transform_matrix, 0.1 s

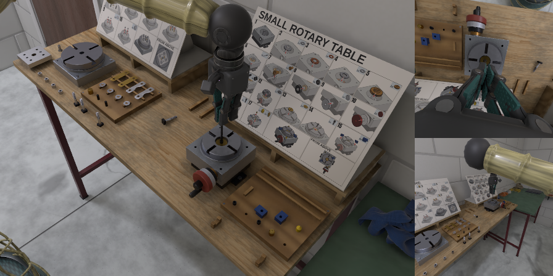R 724 -542 1042, 0 0 -100, 25 97 0, 4. Base. Camera 181 -946 1650, 53 45 -71, 65 -76 0
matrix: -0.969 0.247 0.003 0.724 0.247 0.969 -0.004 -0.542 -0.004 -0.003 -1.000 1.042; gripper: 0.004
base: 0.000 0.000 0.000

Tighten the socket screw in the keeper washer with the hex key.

matrix: -0.960 0.280 -0.003 0.724 0.280 0.960 0.003 -0.542 0.004 0.002 -1.000 1.041; gripper: 0.000
